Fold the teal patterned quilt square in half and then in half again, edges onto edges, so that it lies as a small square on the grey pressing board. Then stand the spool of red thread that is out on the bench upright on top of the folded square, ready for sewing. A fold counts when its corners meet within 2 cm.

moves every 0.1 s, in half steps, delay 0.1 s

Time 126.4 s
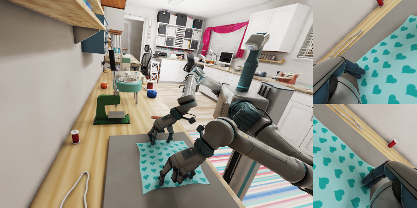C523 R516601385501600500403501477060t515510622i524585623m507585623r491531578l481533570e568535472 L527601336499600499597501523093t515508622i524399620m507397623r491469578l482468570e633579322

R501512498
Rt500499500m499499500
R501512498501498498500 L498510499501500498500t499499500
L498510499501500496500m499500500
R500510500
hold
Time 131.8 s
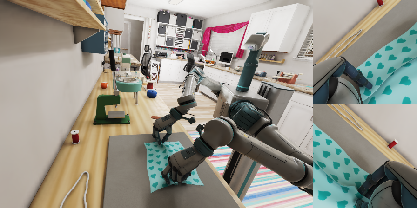C523 R516602385501600500403501477001t517537620i525553621m506553622r492529564l483531557e568535472 L527601336500600500597500523038t515484622i524440622m507423623r491469578l482468570e632578322

Lt500494500m500504500
Lt500493500i500501500m500504501
L499510498t500493500i500505499m500504501
Lt500492499m500505500
Lt500493500i500505499m500506500
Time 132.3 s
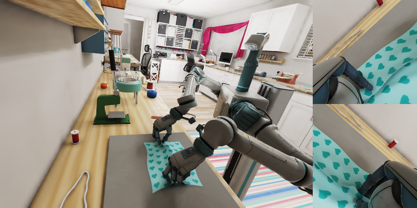C523 R516602385501600500403501477001t517537620i525553621m506552622r492529564l483531557e568535472 L527600336500600500597500523027t515478622i524446621m507427623r491469578l482468570e632578322

R500510500 Lt500493500i499505499m500506500
Lt500494500m500505500
Lt500493500m500506500
R501512498 Lt500493500m500506500
Lt500495500m500506500
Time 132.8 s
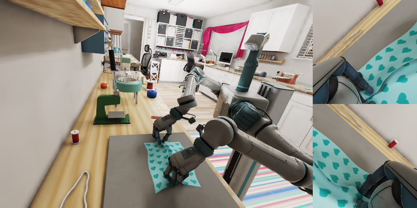C523 R516602385501600500403501477001t517537620i525553621m506553622r492529564l483531557e568535472 L527600336500600500597500523017t515474623i523451619m507432623r491469578l482468570e632578322

L499510498t500495499m499502499
Lt501488497i499503499m499506498r500500498l501500499
Lt502481494i498506498m499509497r500501496l501501496
R500510500 Lt503478492i498508496m500511496l502501496
Lr500501496l502501496
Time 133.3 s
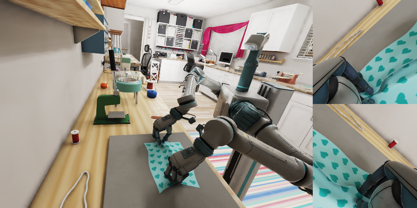C523 R516602385501600500403501477001t517537620i525553621m506552622r492529564l483531557e568535472 L527600336500600500597500523009t514468622i523452619m506437623r492469576l482468568e632578322

L499510498t502482493m500508497r500501496l502500496
Li497505498r500501496l501501496
L500506500r500501496l501501496
R501512498 Lt502489496r500501496l500501496
Lr500501496
